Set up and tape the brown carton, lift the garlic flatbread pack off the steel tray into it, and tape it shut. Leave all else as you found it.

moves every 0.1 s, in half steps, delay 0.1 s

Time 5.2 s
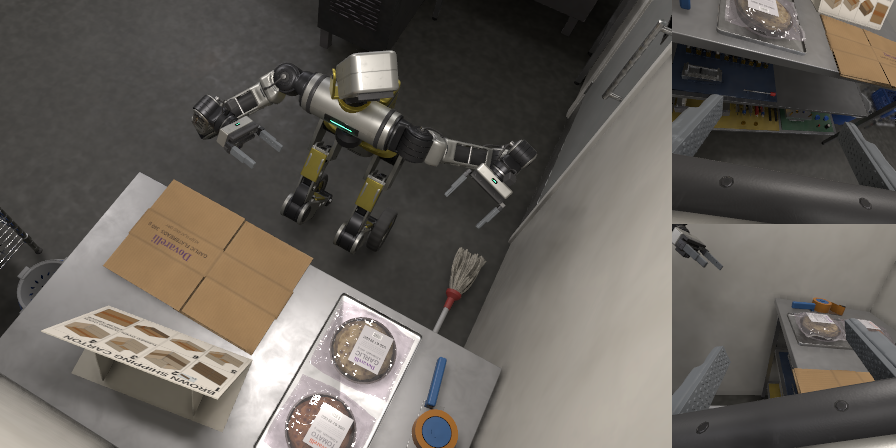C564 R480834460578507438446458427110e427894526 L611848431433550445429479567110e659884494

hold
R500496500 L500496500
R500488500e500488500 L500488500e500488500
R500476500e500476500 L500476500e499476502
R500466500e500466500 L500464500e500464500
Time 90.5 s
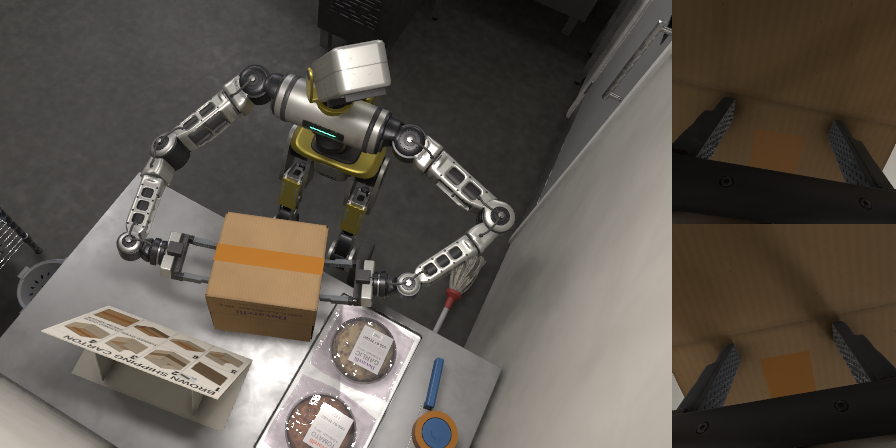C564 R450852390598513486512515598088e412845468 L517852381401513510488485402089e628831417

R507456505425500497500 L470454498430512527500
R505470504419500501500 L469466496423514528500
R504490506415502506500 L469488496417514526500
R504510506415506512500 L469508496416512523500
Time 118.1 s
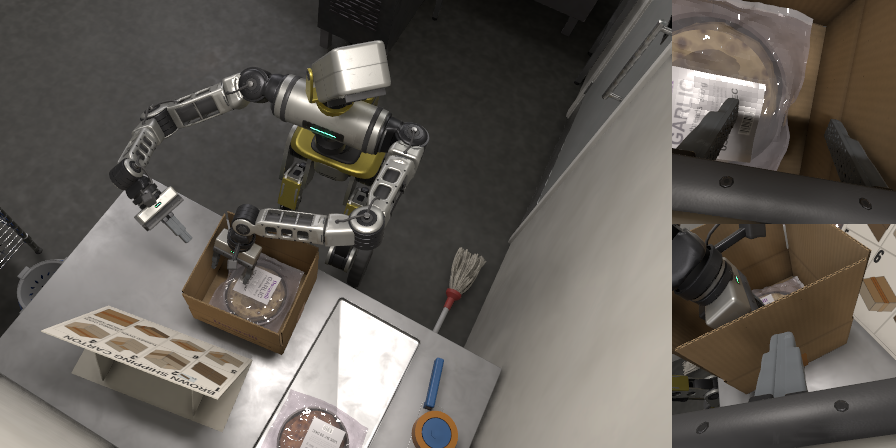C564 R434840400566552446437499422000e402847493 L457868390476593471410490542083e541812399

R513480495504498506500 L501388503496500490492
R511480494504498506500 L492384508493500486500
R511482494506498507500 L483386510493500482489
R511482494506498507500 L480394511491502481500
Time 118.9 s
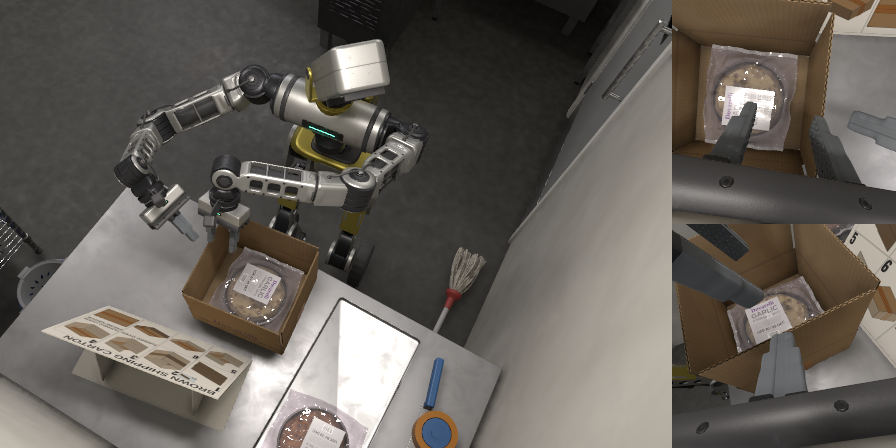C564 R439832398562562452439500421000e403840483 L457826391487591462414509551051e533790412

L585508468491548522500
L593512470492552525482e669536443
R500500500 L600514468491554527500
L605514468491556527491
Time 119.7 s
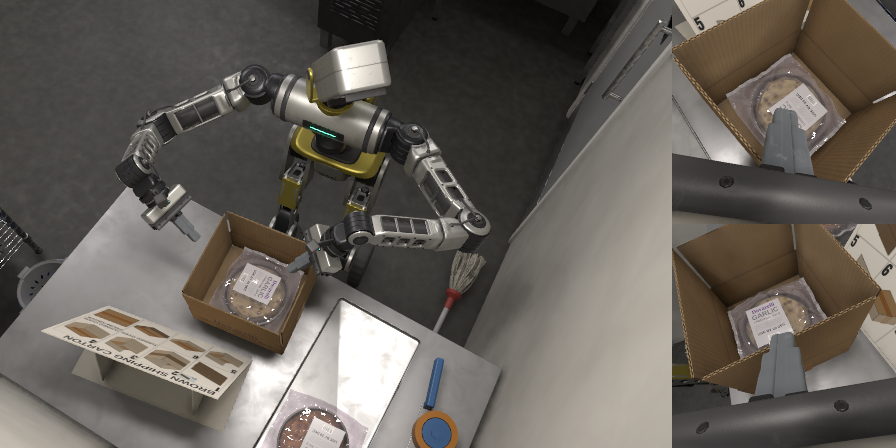C564 R440831397562563453440499420000e403839482 L500830378430570485477499597000e603811399

L550504484494526515500e544538525
L513502495498508504500e508510506
Le500500500
hold
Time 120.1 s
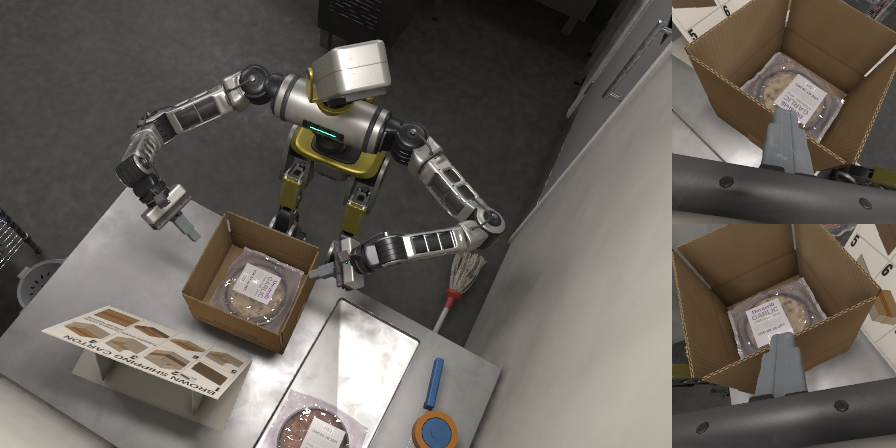C564 R440831397562563453440499420000e403839482 L510831375422563494494501600000e615820405

hold
hold
R488528482495496491500 L500528480501514509500
R477554462489490485500 L499556461501526518500
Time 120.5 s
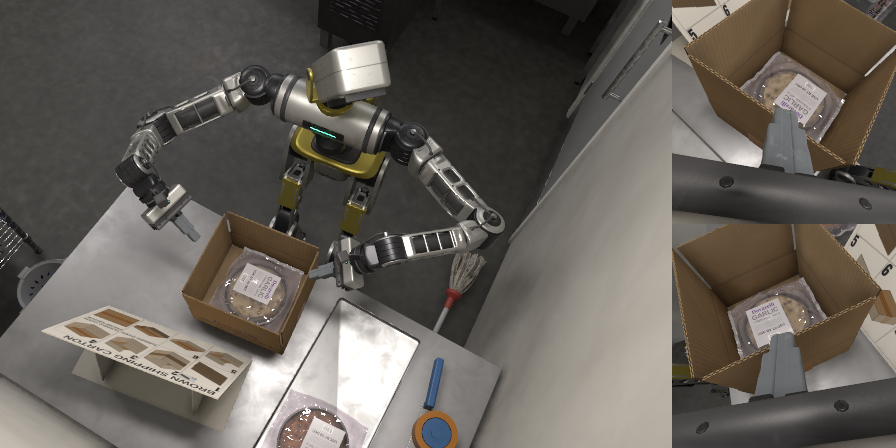C564 R440831397563562452440499420000e403839481 L509831375422562496496501600000e615820405

R472564453488488482500 L501566451503528523500
R475560457488490482500 L499560456501526522500
R492544466490494487500 L489544474499522517500
R512528471492496492500 L475526492500518511500
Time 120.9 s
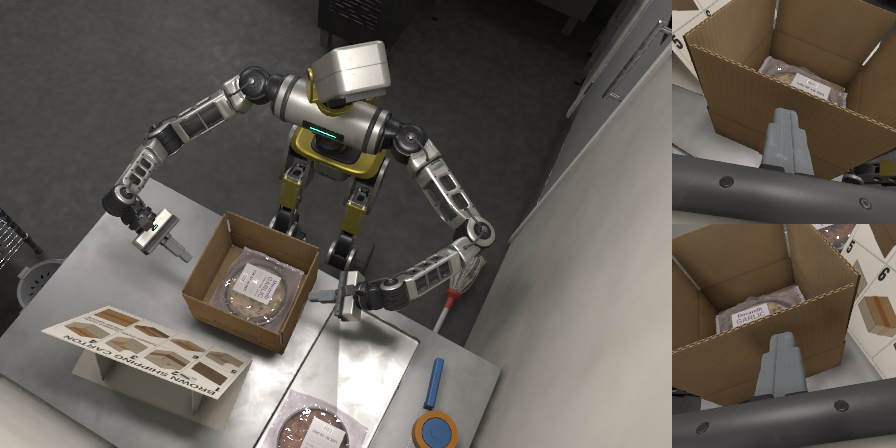C564 R434845387574549453446500416000e407847478 L509845365414549514516501599000e612830403

R532512475499498497500 L460512507499510502500
R546506478503500503500 L450506516499504493500
R554508479503500508500 L445510522497502488500
R557516478505500509500 L442518523497500488500
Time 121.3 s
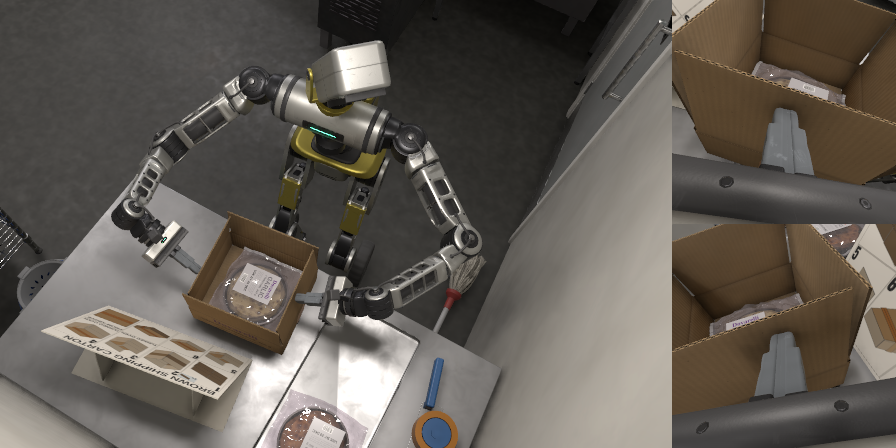C564 R442848382574548454448499415000e410849474 L500848367415549520523501597000e604833400

R557526478505500509500 L443528522497500488500
R552532479505500509500 L448538521495500485500
R546540483506500507500 L456544516495500485500
R541548485506500507500 L464550513497500486500
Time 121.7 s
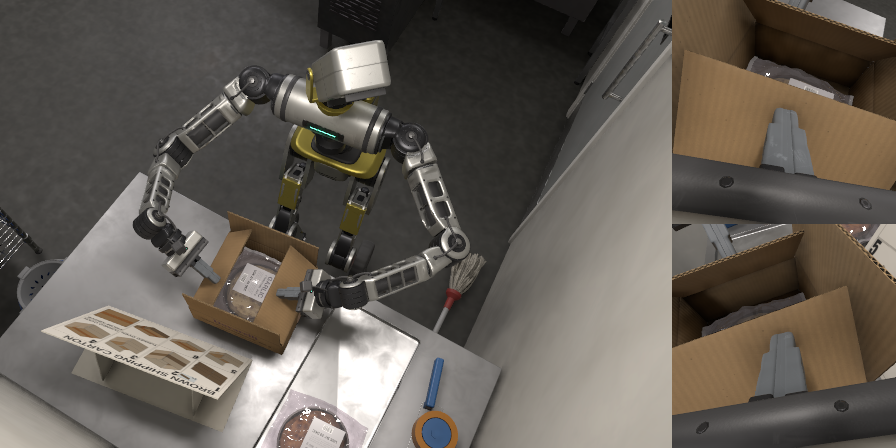C564 R453853378571555456447499415000e413850469 L489854371421559518523502597000e596832396

R533552488505500509500 L472556510497498486500
R526554489505500509500 L478558506497498486500
R524552490505500504500 L486554503498500488500
R526546489501500498500 L493548501498500490500
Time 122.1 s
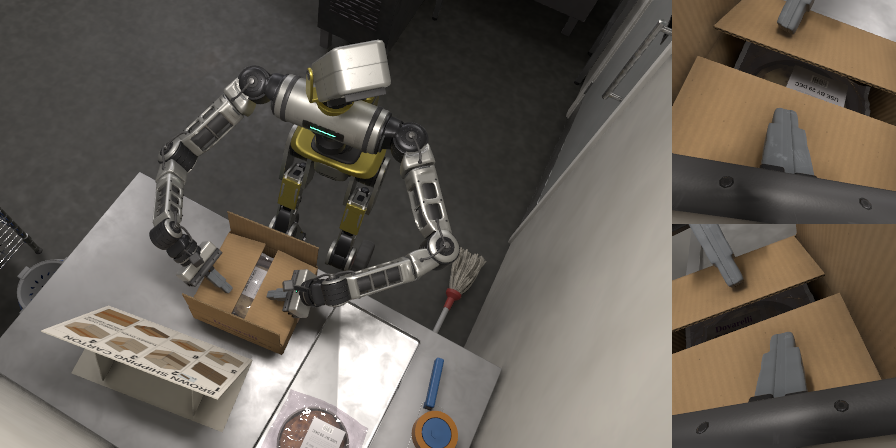C564 R459863375567560457447498415000e416852467 L483865373427567516523502597000e589833394

R541528485495500487500 L497534501499500493500
R553508477488500477500
R556500476487500479500
R555502478489500485500
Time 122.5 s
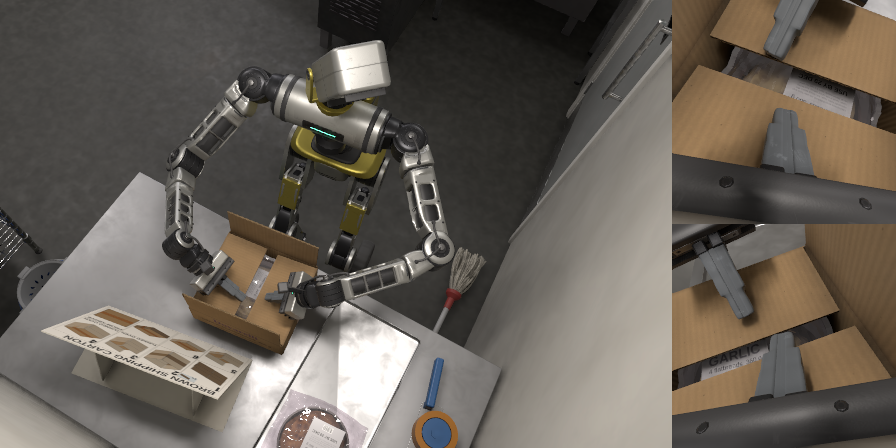C564 R469868371574550454448499415000e421858466 L482870374430569516523502597000e587834394

R550504480495500491500 L503498499501500503500
R542506483 L503484499501502507510
R527504487 L511460500504504517506
R510504496 L523442503509508525512
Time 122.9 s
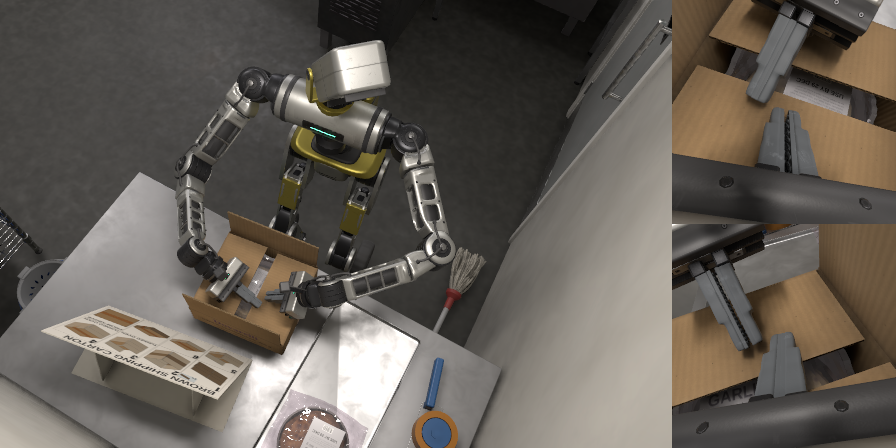C564 R478868367576544453448499415000e426860463 L483867374427566517525502597008e588834394

L549440503509508530500
L573450507510508532521
L584458512512508533500
L581466519512508533515e574520542
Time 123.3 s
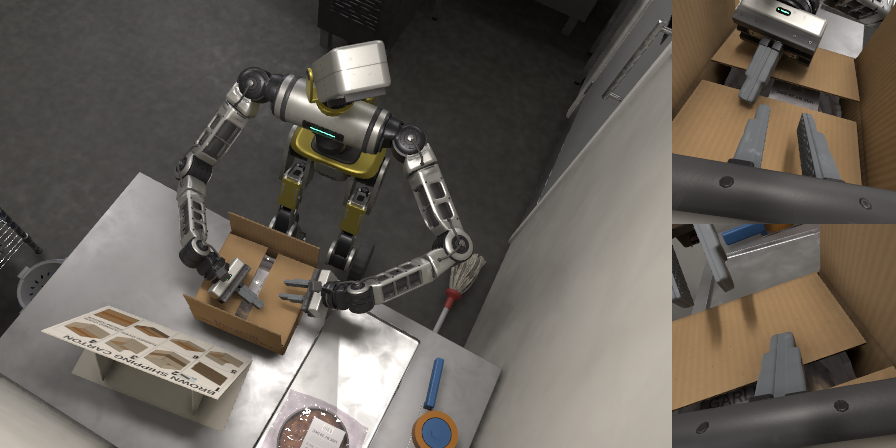C564 R479867367576544453448499415000e427860462 L495855375415546526530501595028e600838399

L575472529512508533500e568516544
L569478538512508533507e563516546
L559484545510508532500
L550488551511506531500
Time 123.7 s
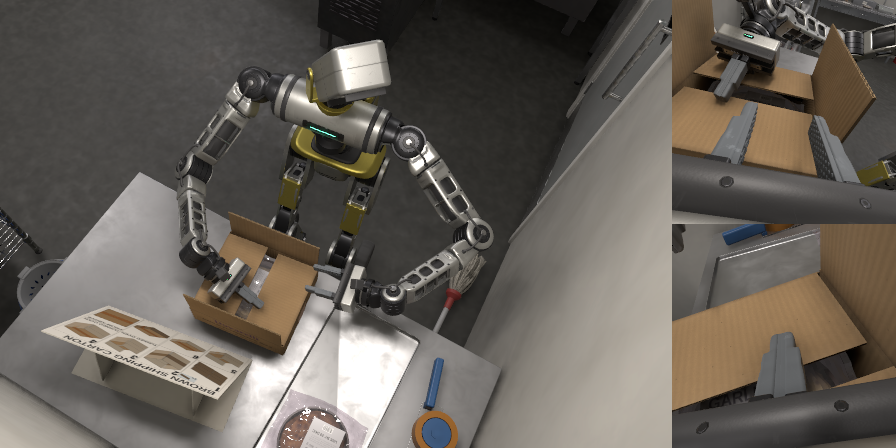C564 R479867367576544453448499415000e427860462 L511849382408521533535502594050e615841408

L539492558512504529500
L528494557511502526500
L516496535
L506498511502500505500
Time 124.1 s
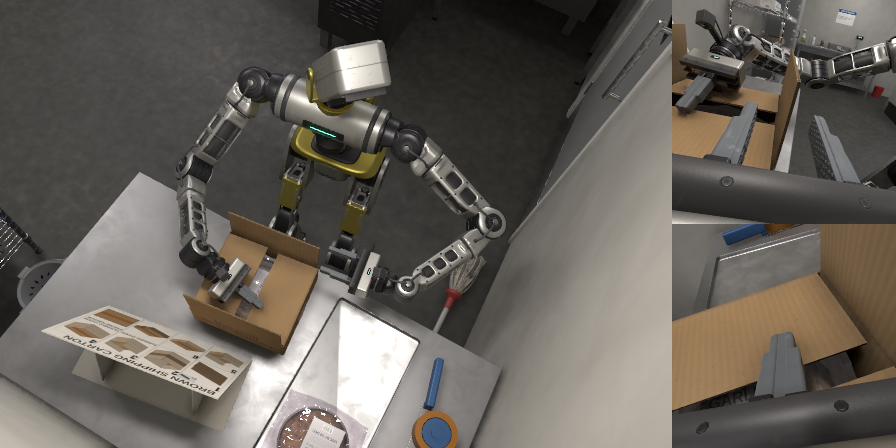C564 R479867367576544453448499415000e427860462 L519847394407500536536502593050e626844419

R500506500 L500500500
hold
hold
hold
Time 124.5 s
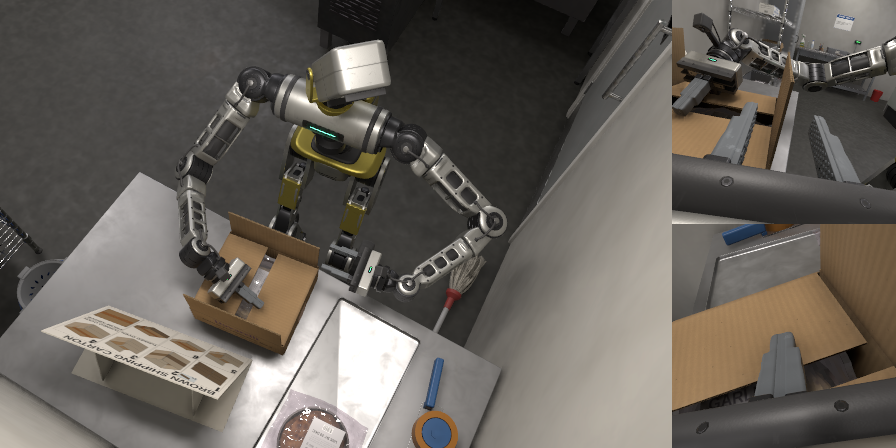C564 R479867367576544453448499415000e427860462 L519847394407499536536502593050e627844420

L474500511501502498494
L448500521500502500485
L443500522500500500500
L454500517500498500483
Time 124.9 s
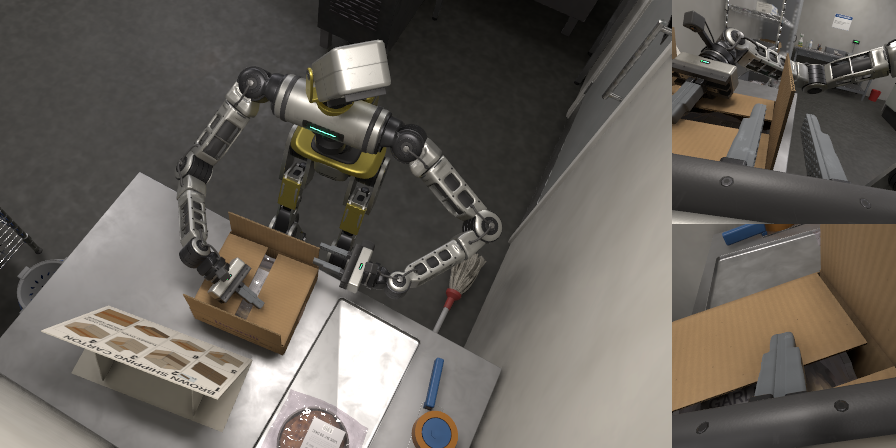C564 R479867367576544453448499415000e427860462 L512847397407499537537502593035e624846418

L474500511
L492500503500500500482
hold
L500502496503500499500
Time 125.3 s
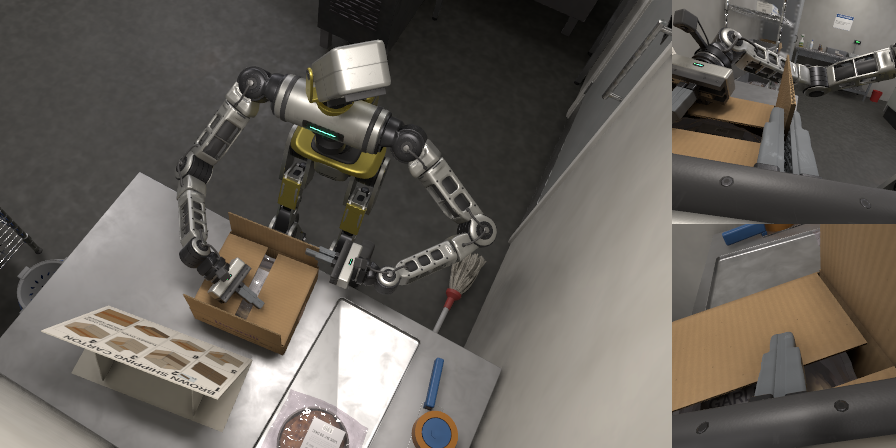C564 R479867367576544453448499415000e427860462 L507846400407499537537502593003e621848416

L495502485518500493500
L490504472534500486500
L488508467542500483500
R500504500 L488512467545498482500e482492481
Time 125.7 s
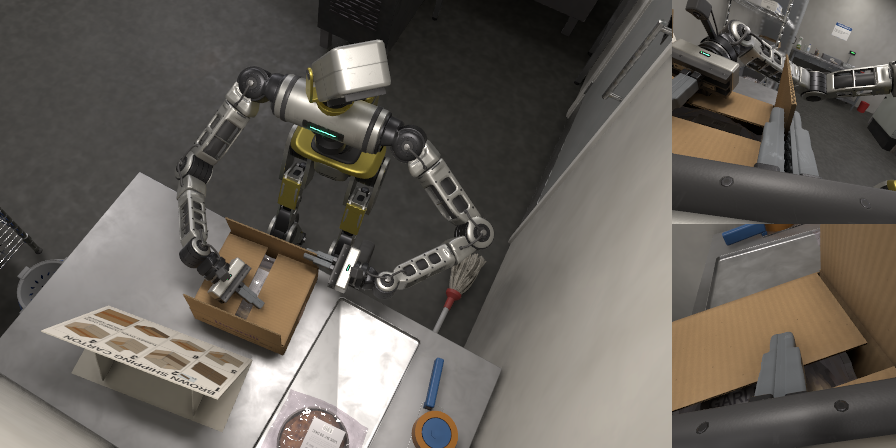C564 R479867367576544453448499415000e427860462 L505847396407499537537483591003e618848414

R497496501 L488514467547498481500
R495484502 L488518467547500481500
R490464504503506503500 L489522469549500482500
R484442506507512509500 L488526471550500480500
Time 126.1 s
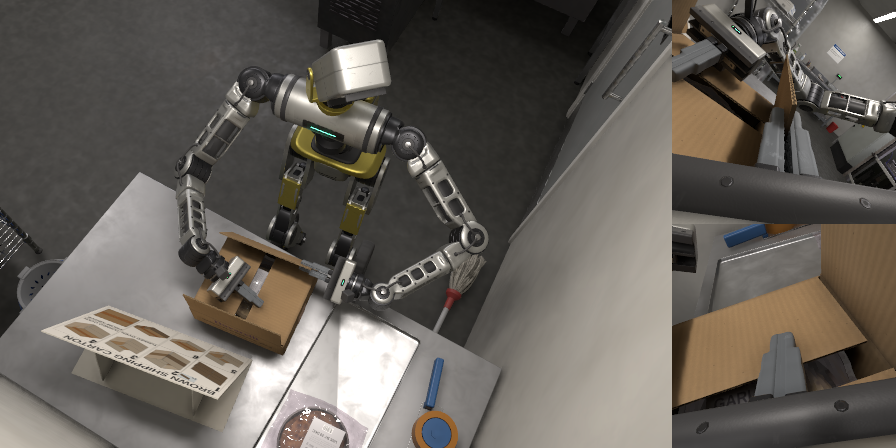C564 R479865367576545452447499415000e426860462 L503849389407499537532449580003e614847410

R476422505513522516500 L487530473550500480500
R471414501519532521500e475432483 L490530476549500482500
R462408488522546520500 L491532479547498481500
R454408474523556518500 L493534482547498481500
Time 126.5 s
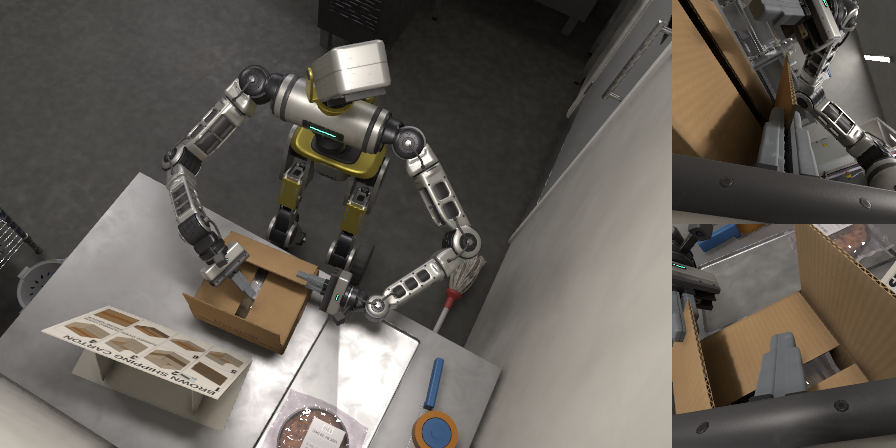C564 R473848368559559445431500427000e420849461 L501855383407499537523420556003e609847407

R459418459521554513500 L495532487544498484500
R468436441516546509500 L495526491536500487500
R487466417508526506500 L498516495521500491500
R507496401
